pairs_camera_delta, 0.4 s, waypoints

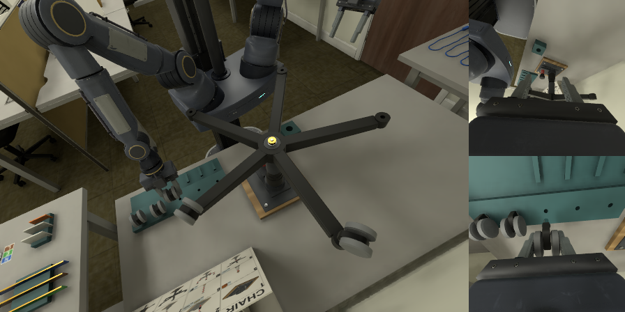R -219 135 755, 28 74 61, 90 -42 10, 43. L 356 -394 700, -25 84 49, 70 51 -50, 62. Base. Camera 1426, -18 -57 -80

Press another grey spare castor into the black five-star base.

R: position x=+17 y=-75 z=-140 rotation rx=-0.4 ry=-1.6 rz=-2.3 grip=-9 | L: position x=+1 y=+0 z=+0 | base forward=+0 left=+0 turn_left=+0.0
